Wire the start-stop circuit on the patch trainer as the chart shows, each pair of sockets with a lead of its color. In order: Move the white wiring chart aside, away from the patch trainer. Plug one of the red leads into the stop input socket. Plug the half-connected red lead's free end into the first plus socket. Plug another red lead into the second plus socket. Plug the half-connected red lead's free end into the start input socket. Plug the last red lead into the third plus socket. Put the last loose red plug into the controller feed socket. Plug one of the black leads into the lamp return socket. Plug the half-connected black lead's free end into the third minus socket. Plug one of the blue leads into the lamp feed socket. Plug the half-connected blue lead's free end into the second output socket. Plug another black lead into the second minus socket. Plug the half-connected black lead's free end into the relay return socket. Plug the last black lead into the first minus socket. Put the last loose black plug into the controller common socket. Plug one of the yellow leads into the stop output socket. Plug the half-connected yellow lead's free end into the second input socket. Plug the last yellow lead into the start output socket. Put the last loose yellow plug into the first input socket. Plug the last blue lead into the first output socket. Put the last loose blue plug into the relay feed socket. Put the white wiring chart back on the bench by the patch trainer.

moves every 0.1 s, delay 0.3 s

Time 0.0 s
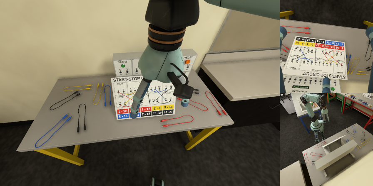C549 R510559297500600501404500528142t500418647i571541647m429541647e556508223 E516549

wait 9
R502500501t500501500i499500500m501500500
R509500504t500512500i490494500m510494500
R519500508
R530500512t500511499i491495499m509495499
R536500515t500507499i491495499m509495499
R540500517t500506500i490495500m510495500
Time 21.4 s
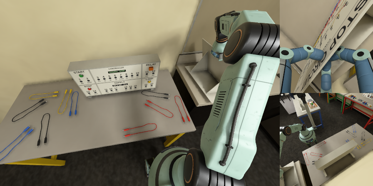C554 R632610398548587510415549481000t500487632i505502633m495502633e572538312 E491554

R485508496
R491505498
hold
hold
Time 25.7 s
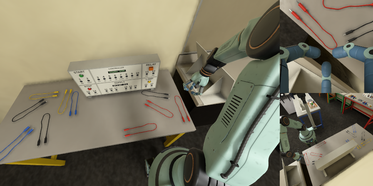C554 R582641351482598495460498592024t500480633i517510633m483510633e567522295 E491554

B500501500
B500505500
B500509500
B500514500
B500519501
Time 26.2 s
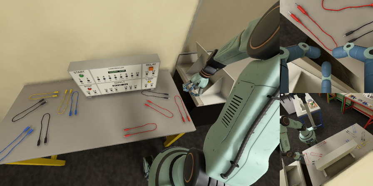C554 R581641351481598495461497592024t500480633i517510633m483510633e567522295 E491554

B500524501
B500527501
B500530501
B500533501
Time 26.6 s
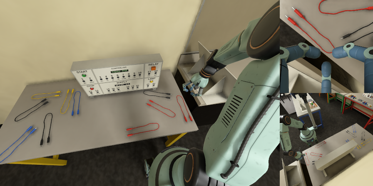C554 R581641351481598495461497592024t500480633i517510633m483510633e567522295 E491554

B500535501
B499536501
B499537501
B500537501
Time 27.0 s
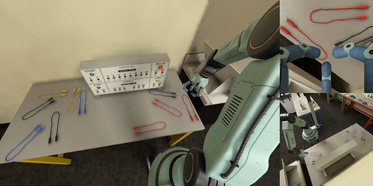C554 R581641351481598495461498592024t500480633i517510633m483510633e567522295 E491554

B500536501
B500536501
B500534501
B500531500
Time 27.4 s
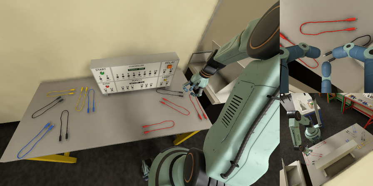C554 R581641351482598495461497592024t500480633i517510633m483510633e567522295 E491554

B500528500
B500525501
B500521501
B500517501
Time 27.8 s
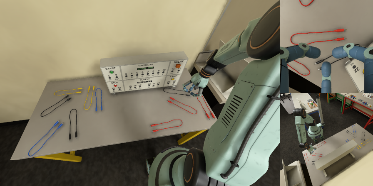C554 R582641351482598495461498592024t500480633i517510633m483510633e567522295 E491554

B500512500
B500507500
hold
hold
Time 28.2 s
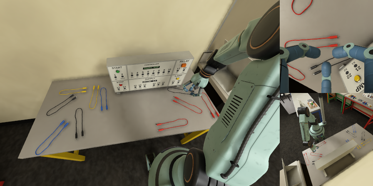C554 R582641351482598495461498592024t500480633i517510633m483510633e568521295 E491554

hold
hold
hold
R493505491498505500500
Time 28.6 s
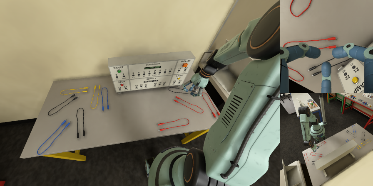C554 R581641351482598495461498592024t500480633i517510633m483510633e567522295 E491554

R486511481495511501500
R478517471491519502500
R474520465487525503500
R474520463484530504500
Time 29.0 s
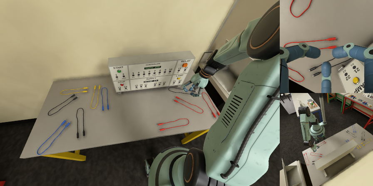C554 R580642349481598494463499593024t500480633i517510633m483510633e567521294 E491554

R477518464483534504500
R480516466483535504500
R482514470483534504500
R483516471482535505500
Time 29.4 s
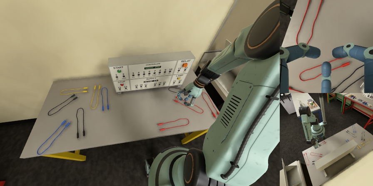C554 R570650335474595485498515599024t500480633i517510633m483510633e566522295 E491554

R484517474483534505500
R483522475483534504500
R481527476483534504500
R479533478485532504500
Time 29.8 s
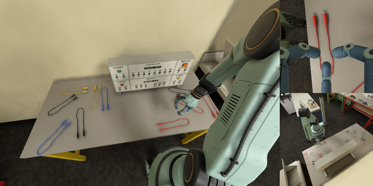C554 R561657321458589479545540580024t500480633i517510633m483510633e569524298 E491554

R479535482487527503500
R484531488490519502500
R488524493494513501500
R494513496
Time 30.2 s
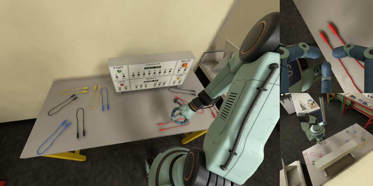C554 R552668311443581483572558537024t500480633i517510633m483510633e576533305 E491554

R498504499500502500500
R500500500
hold
hold
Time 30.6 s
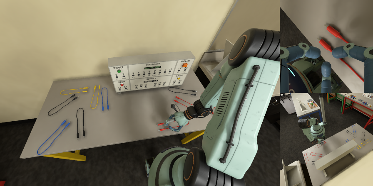C554 R547678307439578487577563515024t500480633i517510633m483510633e580543313 E491554

hold
R491506496500505501500
R483513493501510501500
R483516492501513500500
R487515494500513500500
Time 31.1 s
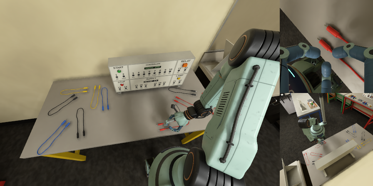C554 R547678307439578488577563515024t500480633i517510633m483510633e580543313 E491554

R492515495500513500500
R496513497501512500500
R499510499501507500500
R499508499
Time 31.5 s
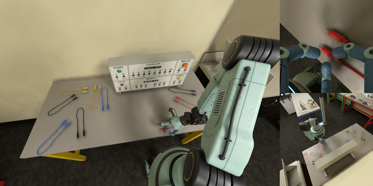C554 R540684304437577499577563502024t500480633i517510633m483510633e581550318 E491554

R500505500500495500500
R499504500500489500500
R499504500500486500500m499504502
R499503500500485500500i500503501m499505502
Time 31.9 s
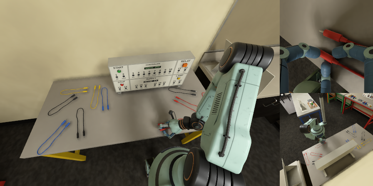C554 R539689304437577506577563494023t500480633i518509632m483508632e583556320 E491554

R499503500500485501500
R499504500499486501500i501504502m499506502
R499505501499491501500m499507502
R499506501m499508502
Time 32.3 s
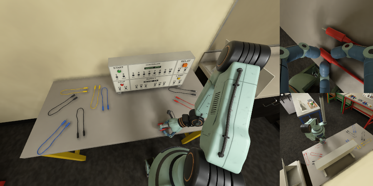C554 R539689303438578495578563507022t500480633i517508631m483506632e580554321 E491554

Ri502505503
Ri502506503m499509502
Ri502507504m499510503
Ri503507504
